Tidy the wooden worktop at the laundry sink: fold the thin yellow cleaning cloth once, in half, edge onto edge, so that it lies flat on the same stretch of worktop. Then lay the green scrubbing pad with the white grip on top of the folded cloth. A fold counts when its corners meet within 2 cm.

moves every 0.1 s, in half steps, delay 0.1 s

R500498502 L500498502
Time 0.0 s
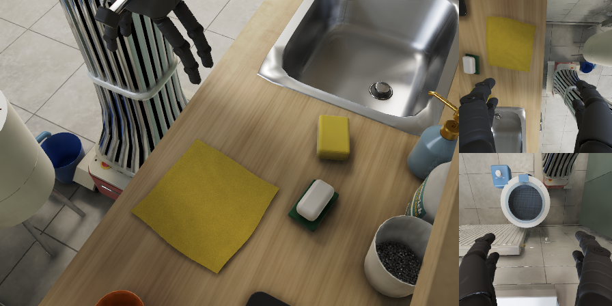C558 R301628406500600500588500453126t518426647i518574647m482574647r482426647e279581484 L470617368500600500412500547126t518574647i518426647m482426647r482574647e537569415

L506506500500502500500t500496500i500504500m500504500r500496500
L514520500500504500500t500493500i500508500m500508500r500492500
L522536499500506500500t500490500i500510500m500510500r500490500
R502496500 L528546497500506500500t500490500i500510500m500510500r500490500e522566499
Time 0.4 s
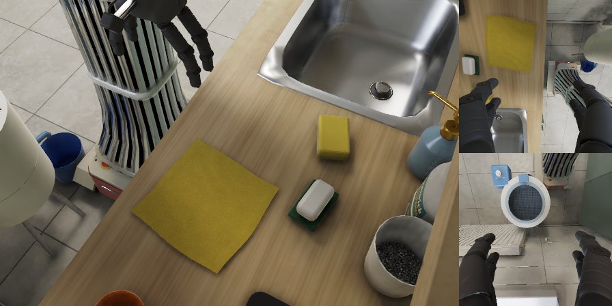C558 R301628406500600500588500453126t518426647i518574647m482574647r482426647e279581484 L472620367500600500413500549120t518568647i518433647m482433647r482567647e538572415

L530554497500506500500t500492500i500510500m500510500r500490500e522558507
L526558497500506500500t500494500i500510500m500510500r500490500e518528516
L522558499498506500500t500494500i500510500m500510500r500490500e511498522
L520560500498506498500t500494500i500511500m500511500r500489500e509488522
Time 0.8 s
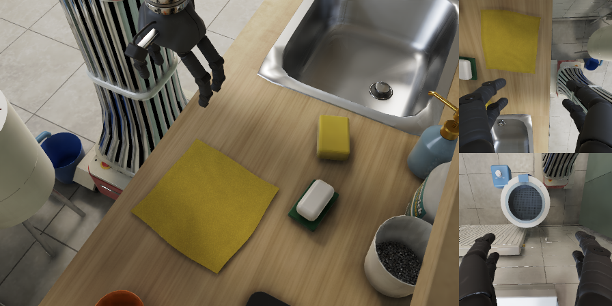C558 R301628405500600500588500453126t518426647i518574647m482574647r482426647e279581484 L478632366500600500415499553096t518557647i518445647m482445647r482555647e542582416

L518560500500506500500t500493500i500511500m500511500r500489500
L516562498500506500500t500493500i500511500m500511500r500489500
L512558498500506500500t500492500i500511500m500511500r500489500
L510554500500506500500t500492500i500512500m500512500r500488500
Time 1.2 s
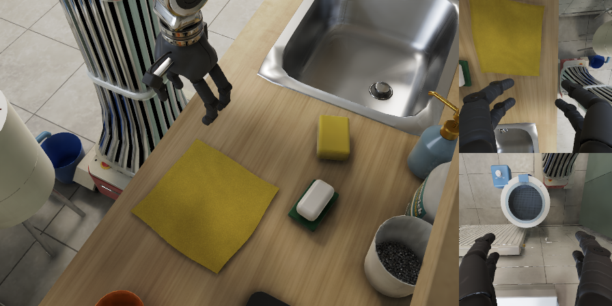C558 R301628405500600500588500453126t518426647i518574647m482574647r482426647e279581484 L481645366500600500417500556074t518548647i518459647m482459647r482541647e543580419

L508544502500506500500t500491500i500512500m500512500r500488500
L506530502t500492500i500512500m500512500r500488500
L504516502498502500500t500491500i500511500m500511500r500489500
Lt500490500i500511500m500511500r500489500
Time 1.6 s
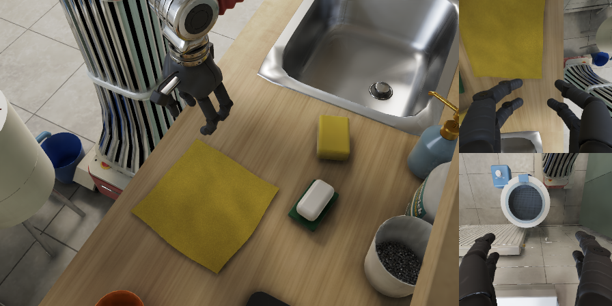C558 R301628406500600500588500453126t518426647i518574647m482574647r482426647e279581484 L483654366500600500419500559049t518537647i518473647m482473647r482527647e543581419

Lt500489500i500506500m500506500r500494500
Lt500489500i500504500m500504500r500496500
hold
Lt500494500
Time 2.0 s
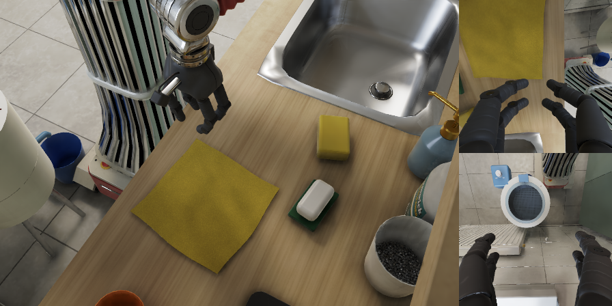C558 R301628406500600500588500453126t518426647i518574647m482574647r482426647e279581484 L483654366500600500419500559027t518524647i518481647m482481647r482519647e543580420

Lt500497499i500504499m500504499r500496499
L500494502t500493497i500510496m500510496r500490496
Lt500498500i500499500m500499500r500501500
Li500497501m500497501r500503501
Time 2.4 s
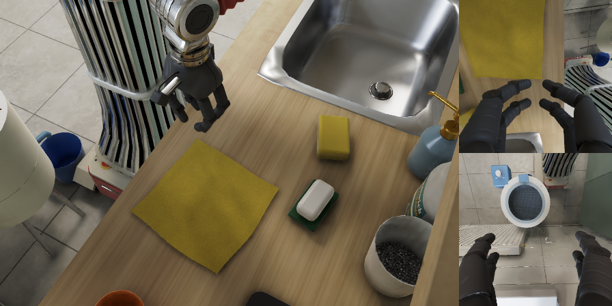C558 R301628406500600500588500453126t518426647i518574647m482574647r482426647e279581484 L482653366500600500419500559014t518517645i518487645m482487645r482513645e543580420

Li500495502m500495502r500505502
hold
L502506502
L506534508
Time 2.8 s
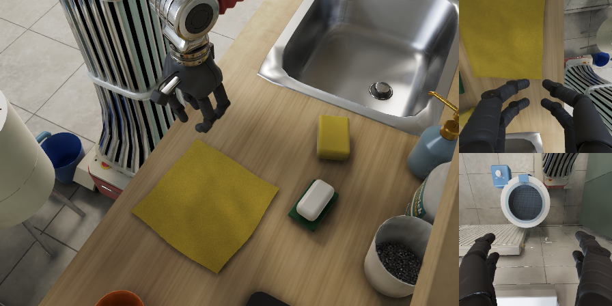C558 R301628406500600500588500453126t518426647i518574647m482574647r482426647e279581484 L482654366500600500419500559020t518518647i518482647m482482647r482518647e543580420

L510562512
L510578512
L506574508
L502560504
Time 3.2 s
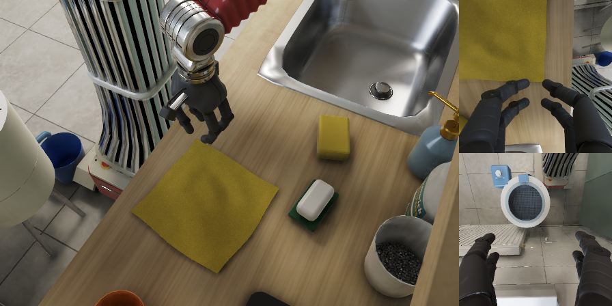C558 R301628406500600500588500453126t518426647i518574647m482574647r482426647e279581484 L484667368500600500419500559020t518518647i518482647m482482647r482518647e543581419

L500540502
L500518502
hold
hold
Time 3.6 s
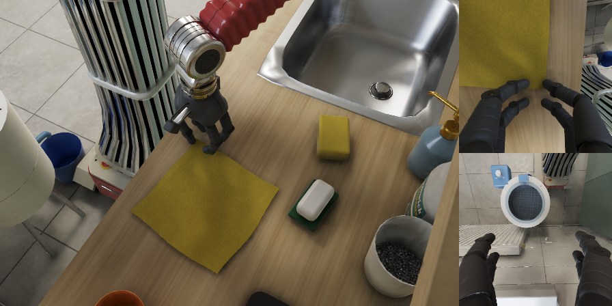C558 R301628406500600500588500453126t518426647i518574647m482574647r482426647e279581484 L484674368500600500419500559020t518518647i518482647m482482647r482518647e543585417

hold
L500500500
L500502500
L502504500
L502504502
L500504502
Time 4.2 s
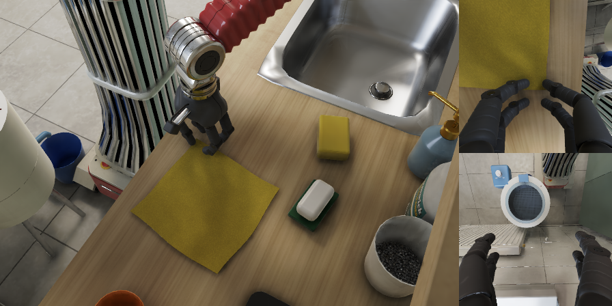C558 R301628406500600500588500453126t518426647i518574647m482574647r482426647e279581484 L484675368500600500419500559020t518518647i518482647m482482647r482518647e543585417

L500504502t500498500i500502500m500503500r500497500
Lt500495500i500505500m500505500r500495500
Lt500495500m500506500r500494500
L500504502t500495500i500505500m500506500r500494500
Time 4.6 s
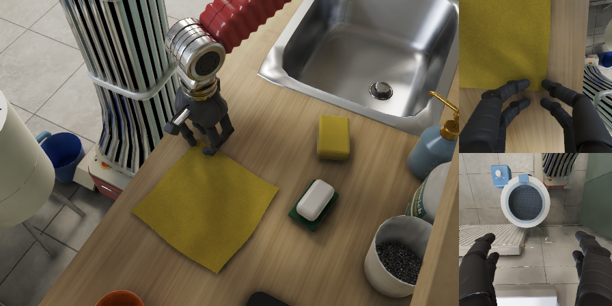C558 R301628406500600500588500453126t518426647i518574647m482574647r482426647e279581484 L484676368500600499419500559016t518516647i518484646m482485647r482515647e543586417

Lt500495500i500505500m500506500r500494500
Lt500495500m500506500r500494500
Lt500495500i500504500m500506499r500494499
Lt500495500i500504501m500506500r500494500
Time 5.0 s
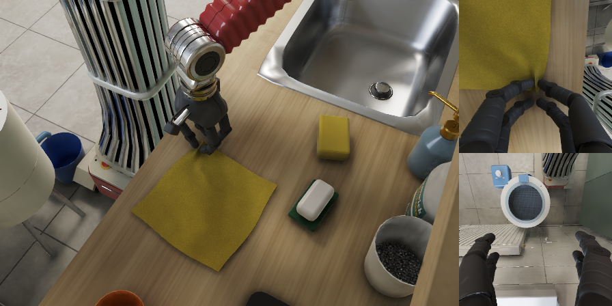C558 R301628406500600500588500453126t518426647i518574647m482574647r482426647e279581484 L484676368500600499419500559004t518509647i518489646m482492647r482508647e543586417

Lt500495500m500506500r500494500
Lt500499499i500499500m500507499r500493499
Lt500493497i500509497m500510495r500490495
L502504502t500486493i500519491m500520489r500480489
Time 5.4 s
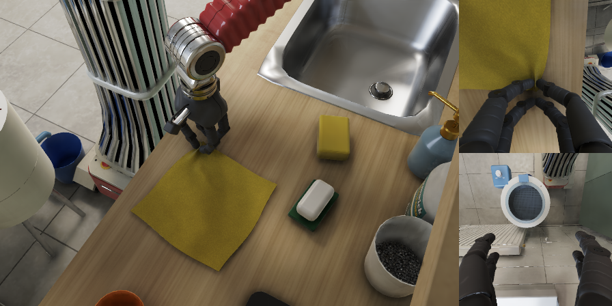C558 R301628406500600500588500453126t518426647i518574647m482574647r482426647e279581484 L484676368500600499419500559002t518508648i518490647m482494649r482506649e543585417

Lt500480490i500526486m500528483r500473483
Li500526486r500473484
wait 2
L506474498502500498500
L512448494504500498500
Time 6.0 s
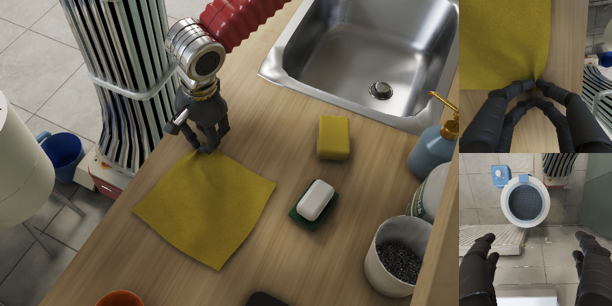C558 R301628406500600500588500453126t518426647i518574647m482574647r482426647e279581484 L484676368500600499419500559000t518507647i518491646m482495647r482505647e543585417

L520436486502498500500
L528442483
L537454477500498500500
L545464471
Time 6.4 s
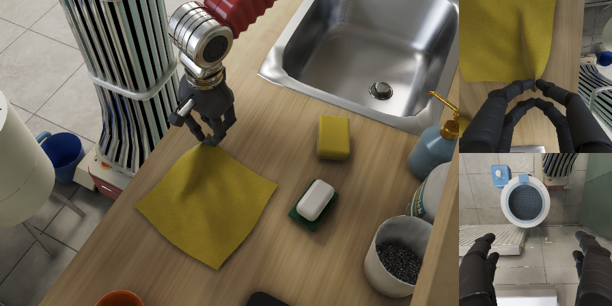C558 R301628406500600500588500453126t518426647i518574647m482574647r482426647e279581484 L488665366500600501419500559000t518507647i518491646m482495647r482505647e543580420

L549476467
L551484465500498500500
L553498465
L551510467
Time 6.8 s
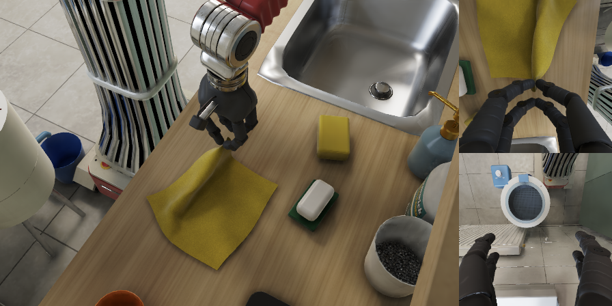C558 R301628406500600500588500453126t518426647i518574647m482574647r482426647e279581484 L498660359500600501418500558000t518507647i518491646m482495647r482505647e544577422

L547520469
L545528471500498498500
L541534475
L533536479
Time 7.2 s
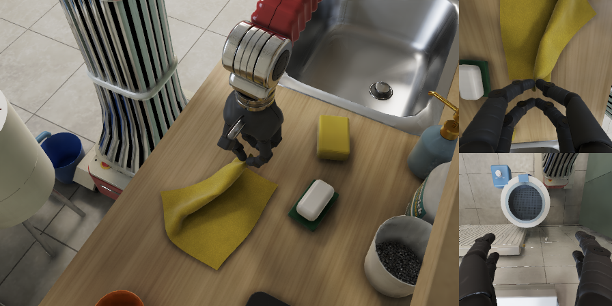C558 R301628406500600500588500453126t518426647i518574647m482574647r482426647e279581484 L508664352500600501418499557000t518507647i518491646m482495647r482505647e544579421

L522534485
L514530490
L508518496
hold
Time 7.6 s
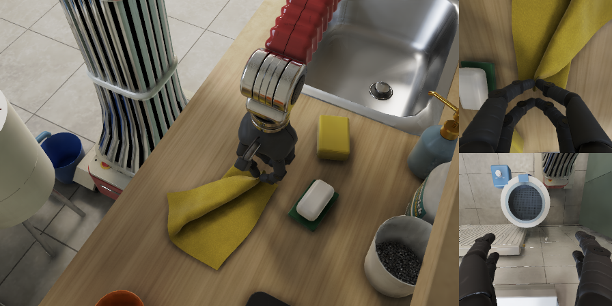C558 R301628406500600500588500453126t518426647i518574647m482574647r482426647e279581484 L513671348500600501418500557000t518507647i518491646m482495647r482505647e544584418

hold
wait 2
Lt500483491i500523488m500524486r500477486
L500494502t500494495i500510494m500509493r500491493
Lt500507499i500496499m500492498r500508498
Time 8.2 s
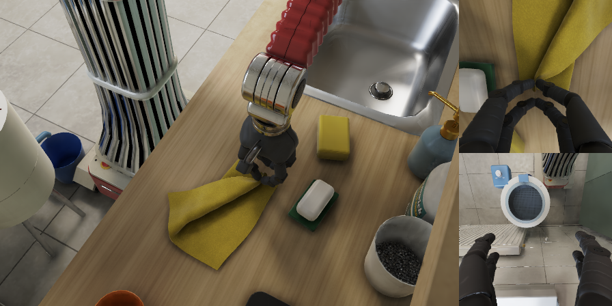C558 R301628406500600500588500453126t518426647i518574647m482574647r482426647e279581484 L513672348501600501418500557000t518507647i518491646m482495647r482505647e544584418

L502492500t500500499i500501501m500498500r500502500
L502482500500506500500t500502501i500498502m500495501r500504501
L500466498500516500500t500504501i500496501m500494501r500506501
L488446496500526500500t500508500i500492500m500491500r500509500
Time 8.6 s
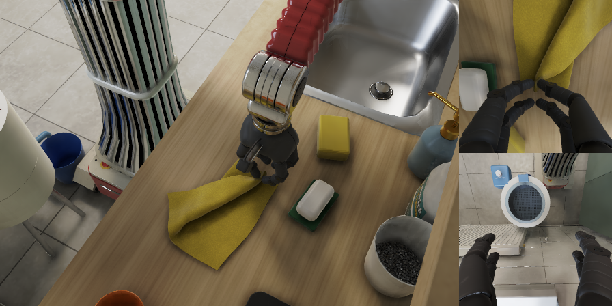C558 R301628405500600500588500453126t518426647i518574647m482574647r482426647e279581484 L513671348501600501418500558004t518510646i518490647m482491647r482509646e544583418

L472436491500532500500t500507500
L448448489500536500500
L428466484500538500500
L418480484500536500500
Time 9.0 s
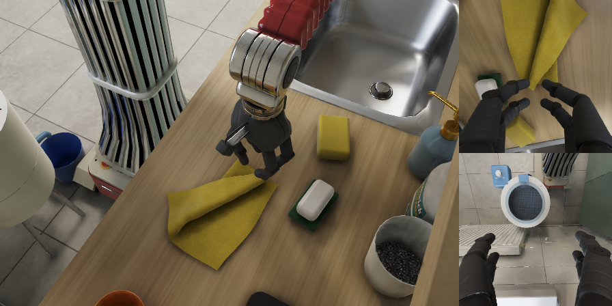C558 R301628406500600500588500453126t518426647i518574647m482574647r482426647e279581484 L507659346501600500433500574019t518518647i518483647m482483647r482517646e543584418

L414486484500536500500
L416488484500536500500
L416490484500536500500e445622441
L422490484500534500500e443576445
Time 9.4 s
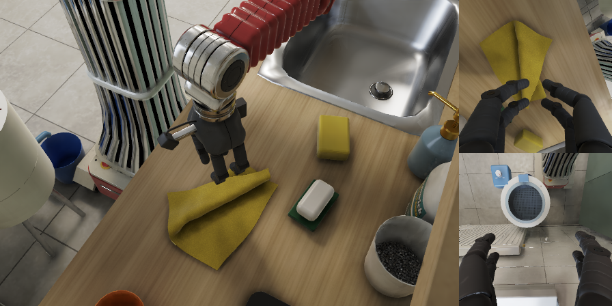C558 R301628406500600500588500453126t518426647i518574647m482574647r482426647e279581484 L490656343501600500455500589020t518518647i518482647m482482647r482518646e539607407

L430490486500534500500e451538453
L446492491500530500500e465514465
R502496502 L466494495500522500500e480498480
L484496498
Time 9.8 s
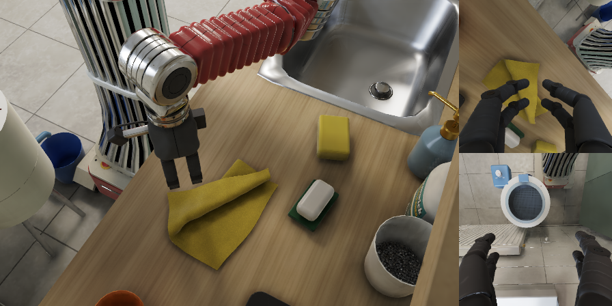C558 R300628405500600500588500453126t518426647i518574647m482574647r482426647e279581484 L475655339501600500478500598020t518518647i518482647m482482647r482518646e528618397

L494498500500504502500
hold
L502498502
hold
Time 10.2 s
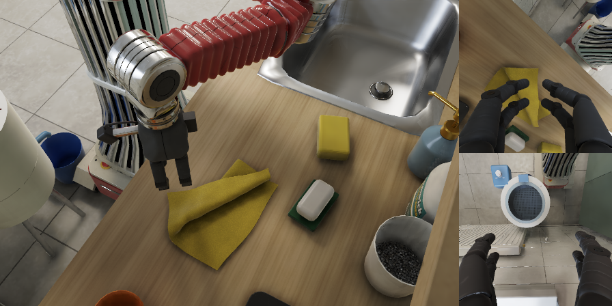C558 R301628406500600500588500453126t518426647i518574647m482574647r482426647e279581484 L473655339501600501483499599020t518518647i518482647m482482647r482518646e527618396

hold
L484528490500502500500
L468560481500504500500
L466580481500506500500
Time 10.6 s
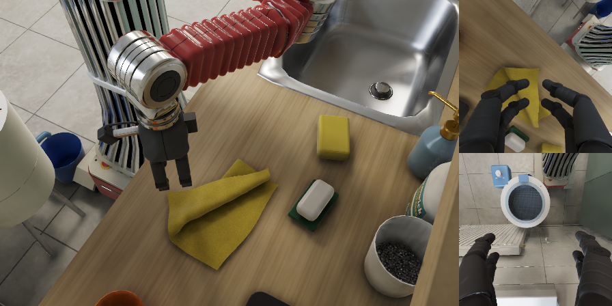C558 R301628406500600500588500453126t518426647i518574647m482574647r482426647e279581484 L472657338501600500483500599020t518518647i518482647m482482647r482518646e526619396

L480578488498506500500
L492564496
L498544500
L500522502500500500500
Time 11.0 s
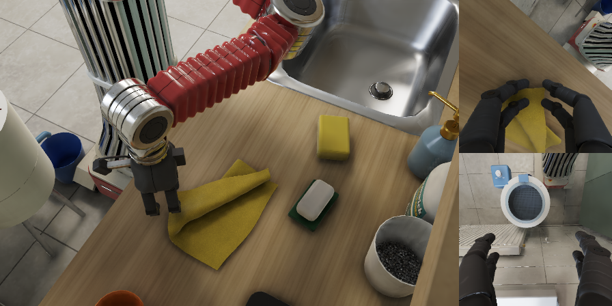C558 R301628406500600500588500453126t518426647i518574647m482574647r482426647e279581484 L467673335501600500487500599020t518518647i518482647m482482647r482518646e522625394

hold
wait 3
L500502502
hold
hold
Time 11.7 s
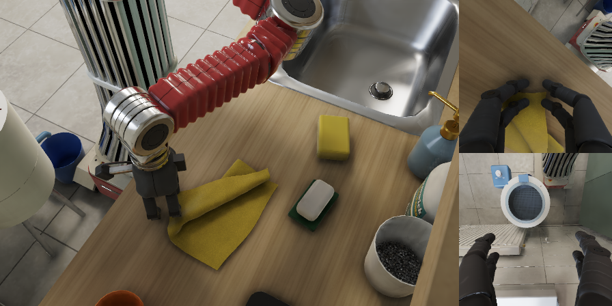C558 R301628406500600500588500453126t518426647i518574647m482574647r482426647e279581484 L467676335501600500487500599020t518518647i518482647m482482646r482518646e522626395

L500502502t500498500i500503500m500501501r500499501
Lt500495500i500506500m500504501r500496501
Lt500495500m500504500r500496500
Lt500495500i500506500m500505500r500494500
L502504500t500495500i500506500m500505500r500495500
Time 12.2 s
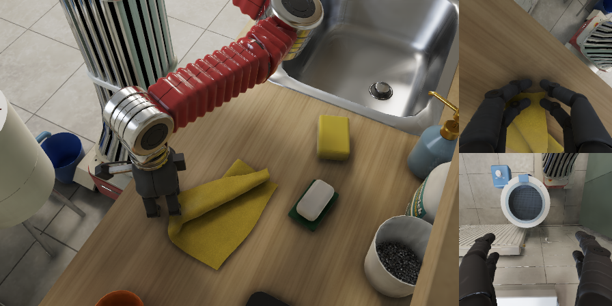C558 R301628406500600500588500453126t518426647i518574647m482574647r482426647e279581484 L467676335501600500487500599010t518513647i518487647m482485647r482515647e522626395

Lt500495500i500506500m500505500r500495500
Lt500495500i500506499m500505500r500495500
Lt500495500i500506499m500505500r500495500
Lt500495500i500506500m500504500r500495500
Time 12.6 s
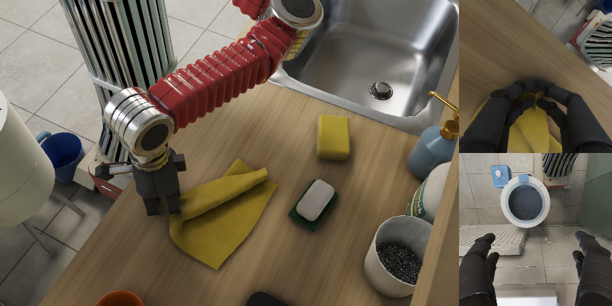C558 R301628406500600500588500453126t518426647i518574647m482574647r482426647e279581484 L467676335501600500487500599000t518507647i518493647m482490646r482509646e522626394

Lt500494500m500505500r500495500
Lt500497499i500504498m500503499r500497499
Lt500491496i500512494m500510496r500490496
Lt500485492i500521489m500519491r500481491
Lt500480489i500529484m500527486r500473486
L502500502t500480489i500529483r500473485
L504476500500504502500
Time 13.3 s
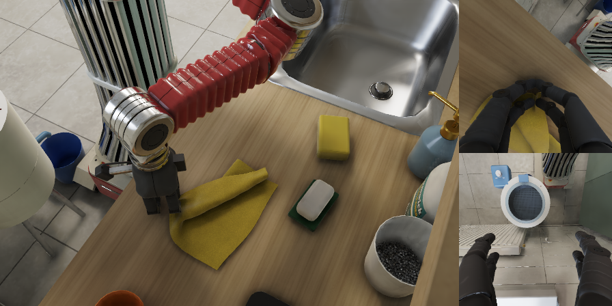C558 R301628406500600500588500453126t518426647i518574647m482574647r482426647e279581484 L467676335501600500487500599000t518505647i518495648m482492647r482508647e522626394

L506450496500508502500
L510438488500510502500
L516446480500510502500
L523456471500510500500
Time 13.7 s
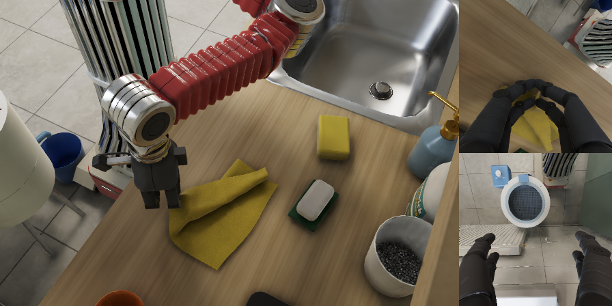C558 R301628406500600500588500453126t518426647i518574647m482574647r482426647e279581484 L469667333500600500493500600000t518504647i518495648m482492647r482508647e522624394

L527466465500510500500
L527476463500510500500
L529486461500512500500
L529498461500512500500
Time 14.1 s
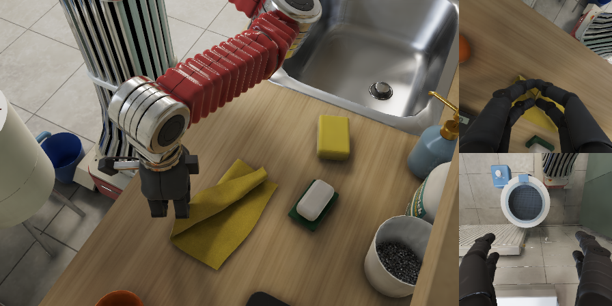C558 R301628406500600500588500453126t518426647i518574647m482574647r482426647e279581484 L474661325500600500500500600000t518504647i518495648m482492647r482508647e520621391

L529508461498510500500
L527518465498510500500
L525526467498510500500
L523532473500510498500
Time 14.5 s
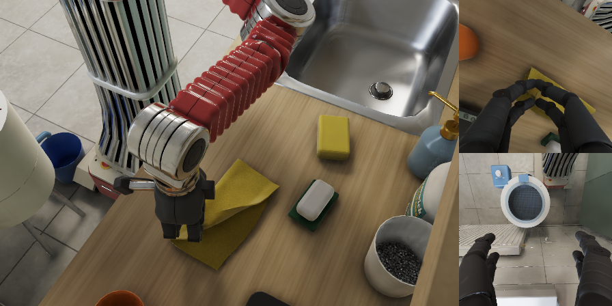C558 R301628406500600500588500453126t518426647i518574647m482574647r482426647e279581484 L480664317499600501508500600000t518504647i518495648m482492647r482508647e517621389

L519534476500510498500
L512530482
L510524488498502500500
L506514496
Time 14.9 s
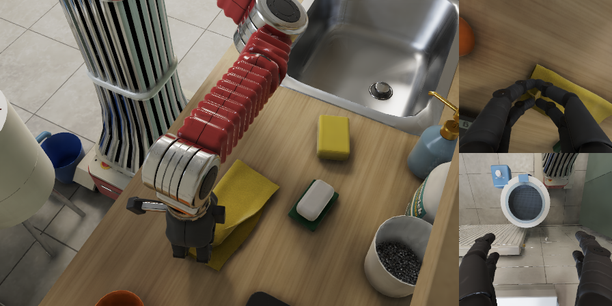C558 R301628406500600500588500453126t518426647i518574647m482574647r482426647e279581484 L483671312500600501513499599000t518504647i518495648m482492647r482508647e514623387

L502504500
hold
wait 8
L502496502t500481490i500528484r500474486
L502494502t500489493i500519489m500518490r500482490
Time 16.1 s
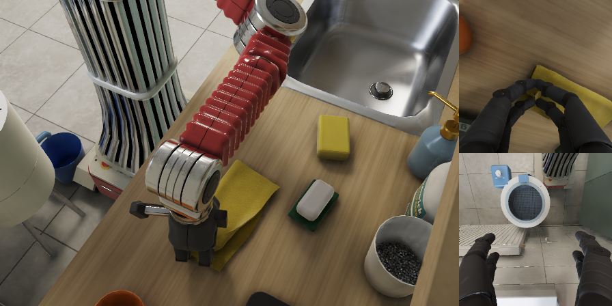C558 R301628406500600500588500453126t518426647i518574647m482574647r482426647e279581484 L484672312500600500513500599000t518504647i518495648m482492647r482508647e514624387

L500494502t500503498i500501496m500502497r500498497
L500490500t500501499i500500498m500503499r500497499
L502480500500494500500t500503500i500496500m500499500r500501500
L504466500500486500500t500506501i500493501m500495501r500505501
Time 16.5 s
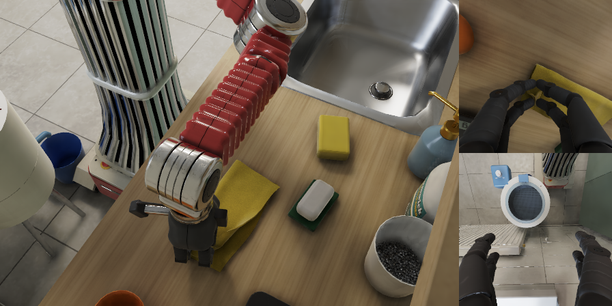C558 R301628406500600500588500453126t518426647i518574647m482574647r482426647e279581484 L484671312500600500513500599000t518507646i518493646m482491646r482509647e514623387

L510444502500476500500t500509500i500491500m500491500r500509500
L520426504500470500500t500510500i500489500m500489500r500511500
L538426515500466500500t500511500i500488500m500489500r500511500e528462511
L555442527500464500500t500511500i500488500m500490500r500511500
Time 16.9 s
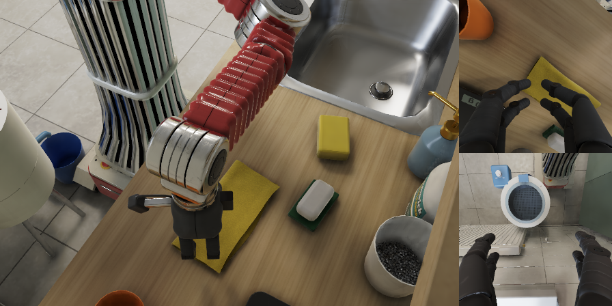C558 R301628406500600500588500453126t518426647i518574647m482574647r482426647e279581484 L486659312500600500495500600019t518518647i518483646m482481647r482518647e515620387

L571460534500462500500t500511500i500488500m500490500r500511500
L575476536500464500500t500509500i500490500m500490500r500510500
L579484536500464500500t500506500
L579488534500466500500
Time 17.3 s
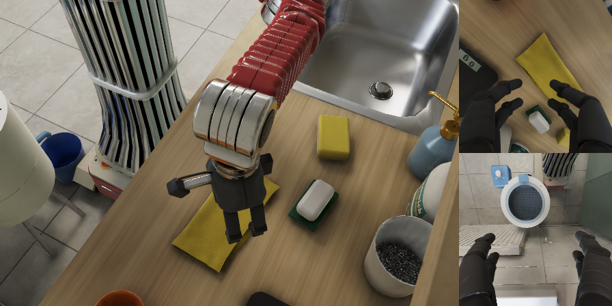C558 R301628406500600500588500453126t518426647i518574647m482574647r482426647e279581484 L501652319500600500469500595046t518531647i518469646m482469647r482531647e525613393

L581492536500464500500
L581496536500464502500i500499500
L583500534500464502500
L579502534502464500500
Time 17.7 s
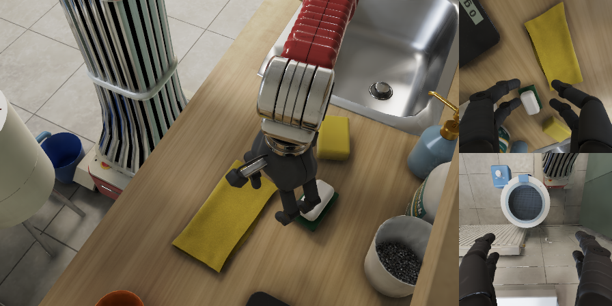C558 R301628406500600500588500453126t518426647i518574647m482574647r482426647e279581484 L518652326499600500445500584050t518533647i518467646m482467647r482533647e536606404

L571506532502464500500
L563512528500466500500
L550516519500470500500
L532514513500478500500
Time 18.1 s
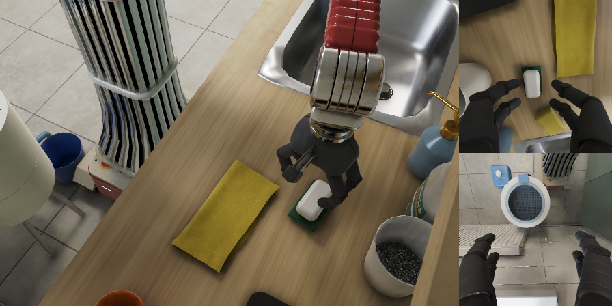C558 R301628406500600500588500453126t518426647i518574647m482574647r482426647e279581484 L532654332500600500426500567050t518533647i518467646m482467647r482533647e542597413

L514508506500488500500
hold
hold
hold
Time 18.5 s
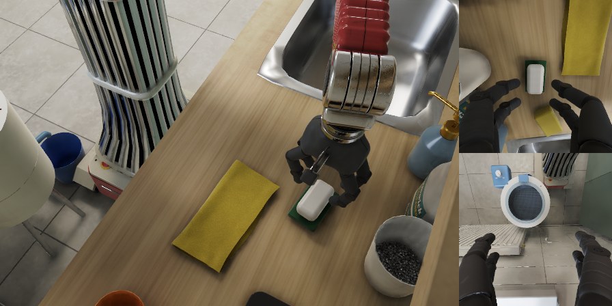C558 R301628406500600500588500453126t518426647i518574647m482574647r482426647e279581484 L535656333499600500421500561050t518533647i518467646m482467647r482533647e543595415

L502526500
L504554498
L504566500500498500500
L502562500
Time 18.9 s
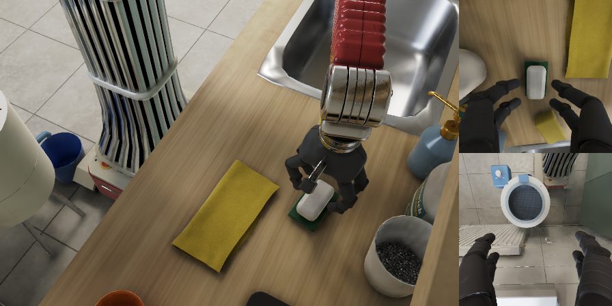C558 R301628406500600500588500453126t518426647i518574647m482574647r482426647e279581484 L535663333500600500421500561050t518533647i518467646m482467647r482533647e543596414

L500550502
L500534502
L500516500
hold
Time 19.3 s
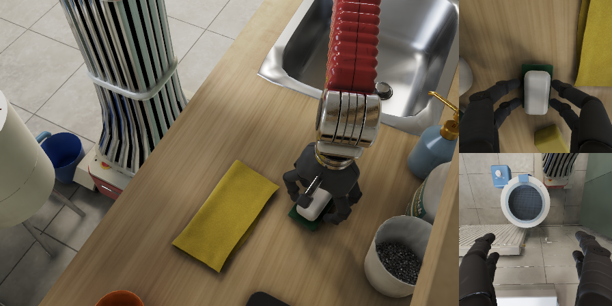C558 R301628406500600500588500453126t518426647i518574647m482574647r482426647e279581484 L535673333500600500421499561050t518533647i518467646m482467647r482533647e542598413

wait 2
Lt500496500i500503500m500504500r500496500
Lt500493500i500507500m500507500r500492500
Lt500490500i500510500m500510500r500490500
Lt500489500i500511500m500511500r500489500
